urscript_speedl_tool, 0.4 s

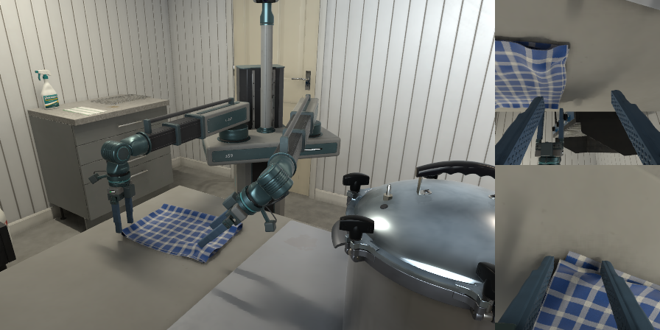R -396 565 978, -1 100 -5, 21 5 98, 56. L -106 491 800, -71 69 16, -23 0 -97, 80. Camera 597, 0 35 94, 100 1 0

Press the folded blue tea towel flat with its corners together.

speedl(in_tool([0.002, -0.001, -0.022, 0.00, 0.00, 0.00]), a=5) # right
rq_move(77) # right
speedl(in_tool([-0.017, 0.001, -0.013, 0.00, 0.00, 0.00]), a=5) # left
rq_move(0) # left
